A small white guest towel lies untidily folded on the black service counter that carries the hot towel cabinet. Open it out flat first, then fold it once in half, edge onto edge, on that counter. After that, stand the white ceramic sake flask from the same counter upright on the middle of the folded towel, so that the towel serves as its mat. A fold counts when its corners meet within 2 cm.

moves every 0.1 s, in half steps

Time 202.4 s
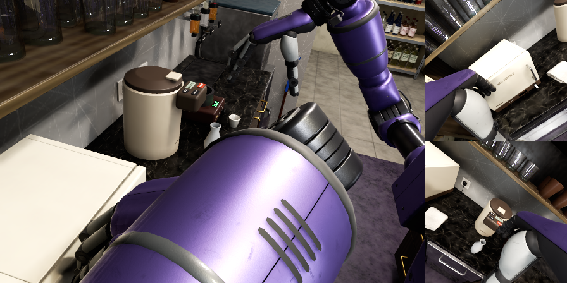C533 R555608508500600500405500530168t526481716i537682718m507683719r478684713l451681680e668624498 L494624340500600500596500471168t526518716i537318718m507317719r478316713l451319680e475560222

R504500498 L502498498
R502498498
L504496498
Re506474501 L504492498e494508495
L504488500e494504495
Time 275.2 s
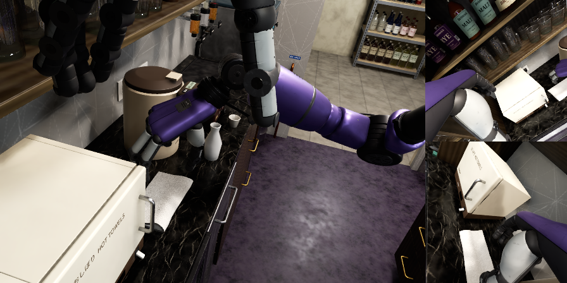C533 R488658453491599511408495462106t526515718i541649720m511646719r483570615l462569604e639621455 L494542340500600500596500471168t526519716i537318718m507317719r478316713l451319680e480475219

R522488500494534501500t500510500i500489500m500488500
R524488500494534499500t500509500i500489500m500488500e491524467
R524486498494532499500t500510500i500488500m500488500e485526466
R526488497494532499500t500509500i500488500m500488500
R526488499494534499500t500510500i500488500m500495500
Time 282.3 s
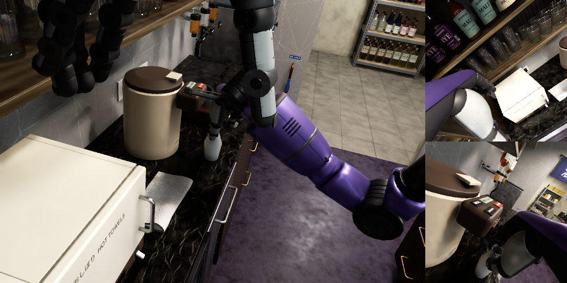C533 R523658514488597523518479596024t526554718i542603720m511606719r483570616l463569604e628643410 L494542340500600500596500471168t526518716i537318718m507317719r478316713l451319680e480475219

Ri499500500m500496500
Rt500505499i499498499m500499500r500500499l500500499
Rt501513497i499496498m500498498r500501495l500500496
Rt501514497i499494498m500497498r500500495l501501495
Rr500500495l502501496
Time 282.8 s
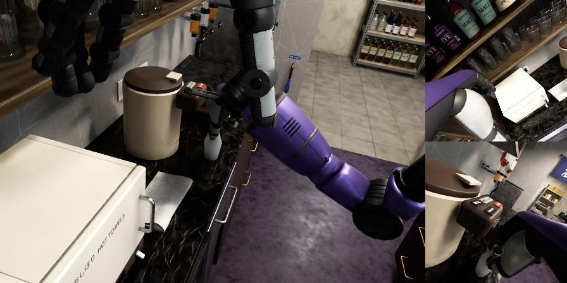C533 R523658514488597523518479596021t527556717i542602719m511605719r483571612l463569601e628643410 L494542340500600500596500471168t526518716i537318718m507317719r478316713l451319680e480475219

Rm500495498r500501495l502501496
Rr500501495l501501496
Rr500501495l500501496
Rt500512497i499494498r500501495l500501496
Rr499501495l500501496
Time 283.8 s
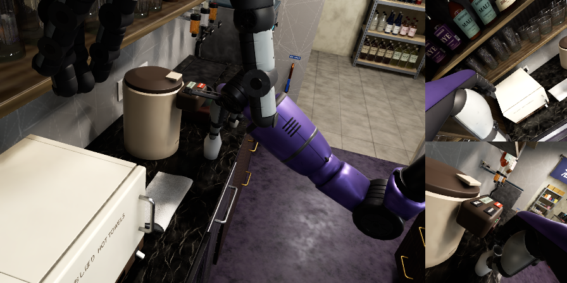C533 R523658514488597523518479596020t526557717i542601719m510605719r482574599l461573590e628643410 L494542340500600500596500471168t526518716i537318718m507317719r478316713l451319680e480475219

Rt501514496i499493498m500493497
Rt501515496m500492497
hold
Ri498493498
hold
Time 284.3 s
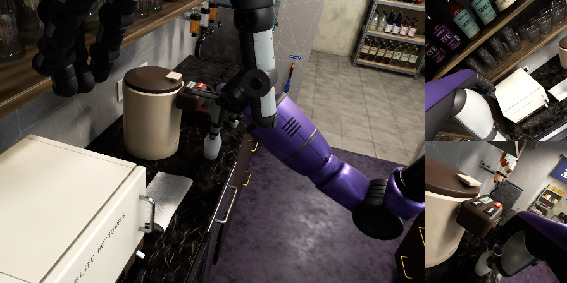C533 R523658514488597523518479596019t526557717i542601719m511606719r483575598l461573589e628643410 L494542340500600500596500471168t526518716i537318718m507317719r478316713l451319680e480475219

hold
R502482500
R502462500
R502450500
R504450498
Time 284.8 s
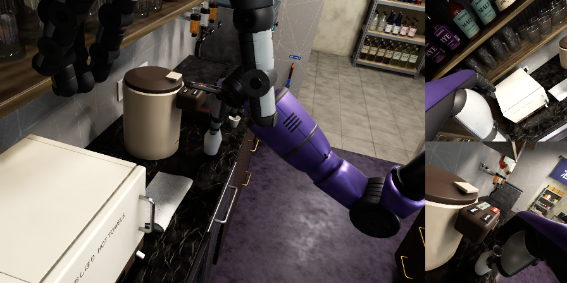C533 R523652514488597523518479596019t526557717i541600719m511605719r483575598l461573589e626643411 L493542340500600500596500471168t526518716i537318718m507317719r478316713l451319680e480475219

R504468498
hold
hold
R508492465e488500495
R511486429500498500500e505502494
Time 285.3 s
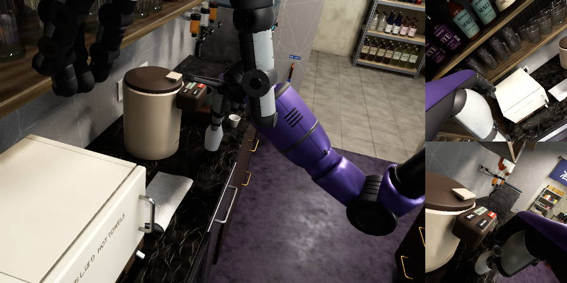C533 R524648511488597523518480596018t526558717i541600719m511605719r483575598l461573589e625643411 L493542340500600500596500471168t526518716i537318718m507317719r478316713l451319680e480475219

R507484412500496500500e511500507
R497486413496494498500e495496508
R483494414492490495500e469498491
R468496414490490495500e450498481
R462496414488490495500e442496480
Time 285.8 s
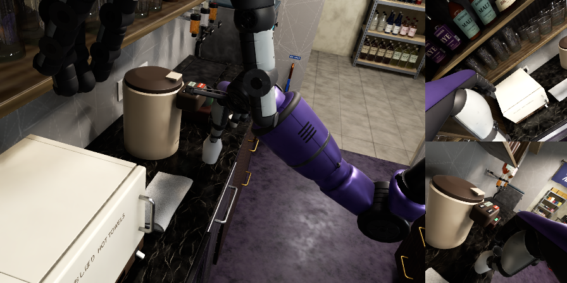C533 R520646488488597521512481597018t526558717i541600719m511605719r483575598l461573589e629644408 L494542340500600500596500471168t526518716i537318718m507317719r478316713l451319680e480475219

R462492416488488495500e442494482
R459494424490486497500e444494482
R455498431492486497500e445494484
R446500438494484499500e447492487
R438498441496480502500e451490489
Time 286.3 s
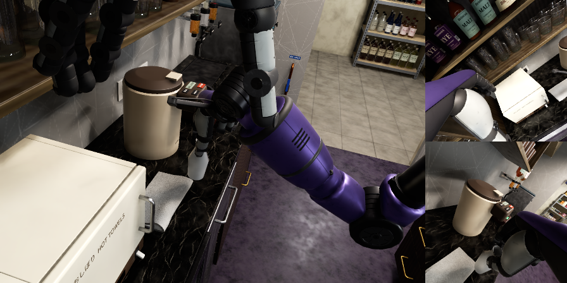C533 R508646468489598514500486599018t526558717i541600719m511605719r483575598l461573589e620644402 L494542340500600500596500471168t526518716i537318718m507317719r478316713l451319680e480475219

R435500447498480502500e452490493
R436500453498480502500
R436502455498480502500
R438502456498480504500
R448506463500484504500
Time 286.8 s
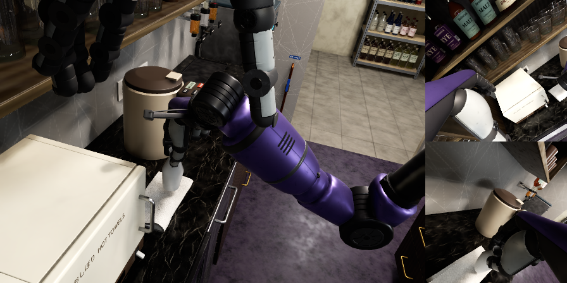C533 R490648455488599511482487598018t526558717i541600719m511605719r483575598l461573589e612642400 L493542340500600500596500471168t526518716i537318718m507317719r478316713l451319680e480475219

R463514472500488504500i499495498m500491496
R484524484e493496505
R497528494e506496523
R504524500500498504500e507496533
R504518500e501494530
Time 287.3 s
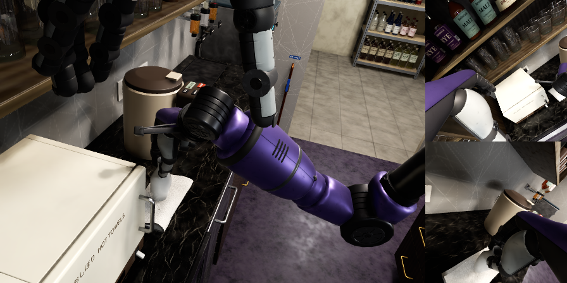C533 R484654451487598511477486596018t526558717i541600719m511605719r483575598l461573589e614642403 L494542340500600500596500471168t526518716i537318718m507317719r478316713l451319680e480475219

R504506500e490494519
R502498498
hold
hold
R502500498t500510497i500496499m499493497
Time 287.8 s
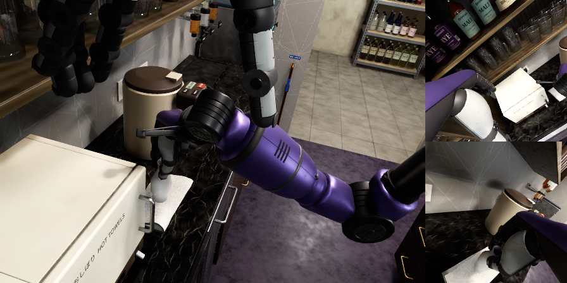C533 R484655451486598511477486596018t526558717i541600719m511605719r483575598l461573589e615642405 L494542340500600500596500471168t526518716i537318718m507317719r478316713l451319680e480475219

Rt500504499i500499500m500498499
Rt500499500i500501500m500501500
Rt500498500i499502500m500502500
Rt500496500i500503500m500503500
Rt500495500i500504500m500504500
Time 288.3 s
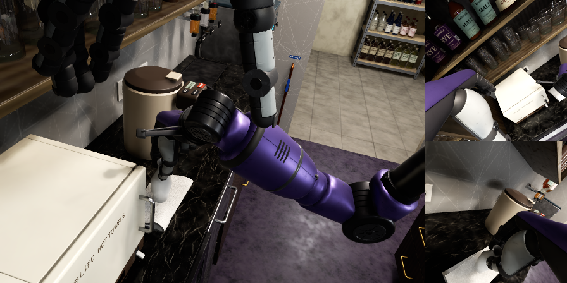C533 R484656451486598510477486596023t526555717i541603719m511608719r483575598l461573589e615642405 L494542340500600500596500471168t526518716i537318718m507317719r478316713l451319680e480475219

Rt500488500i500516500m500512500r500500505l501496504
Rt500482500i499519500m500518500r500498506l502495506
Rt500486500i500518500r500496512l501498509
Rt500493500r500497509l501499506
Rr499501506
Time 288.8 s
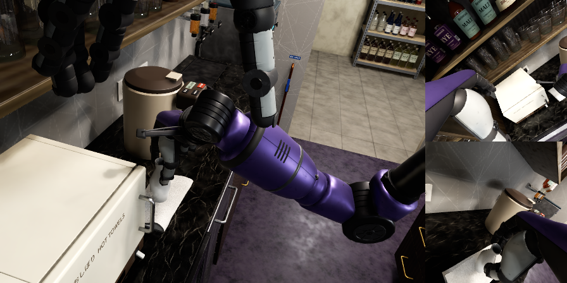C533 R484656451486598510477486596063t526537717i541626719m511627719r483571610l462569599e615642405 L494542340500600500596500471168t526518716i537318718m507317719r478316713l451319680e480475219

Rr500500504l501500503
Rr500500504l501500503
Rl501500503
Rr500499502l500500503
hold
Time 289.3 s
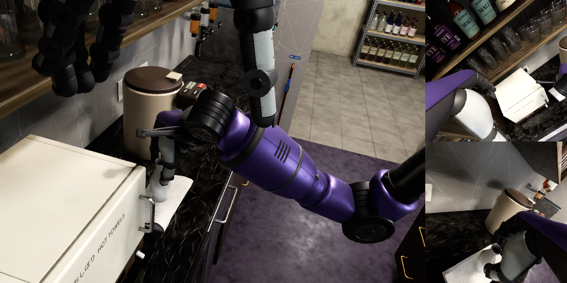C533 R484656451486598510477486596064t526537717i541627719m511627719r483571615l463568603e615642405 L494542340500600500596500471168t526518716i537318718m507317719r478316713l451319680e480475219

hold
hold
Rl501500500
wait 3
R504496500
R506480499
R508462497
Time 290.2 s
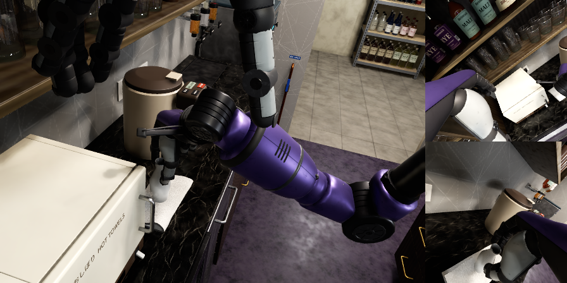C533 R484654451486598510477486596064t526537717i541627719m511627719r483570616l463568604e615642405 L493542340500600500596500471168t526518716i537318718m507317719r478316713l451319680e480475219

R509448493
R511444493
R525446494498498498500e472486515
R541450496498494500500e492490523
R564462502500488500500
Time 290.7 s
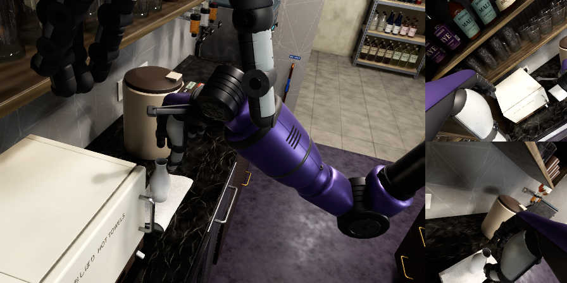C533 R489640450485598510475486596064t526537717i541627719m511627719r483570616l463568604e613641407 L493542340500600500596500471168t526518716i537318718m507317719r478316713l451319680e480475219

R584476504500482498500
R594484505498480498500
R594484505498482498500
R594484507498484498500e569500531
R588486507498484498500
